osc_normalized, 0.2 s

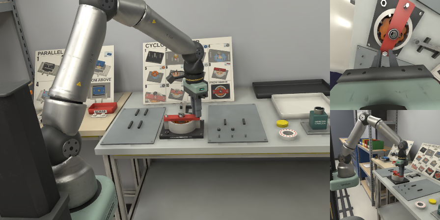R 422 -336 68, 0 0 -100, 89 45 0, 20. Base. Camera -603 -403 518, 91 16 -39, 14 -99 -10

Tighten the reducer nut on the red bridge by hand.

[0.000, 0.000, 0.000, -0.001, 0.000, 0.667, 0.63, 0.000, 0.000, 0.000]
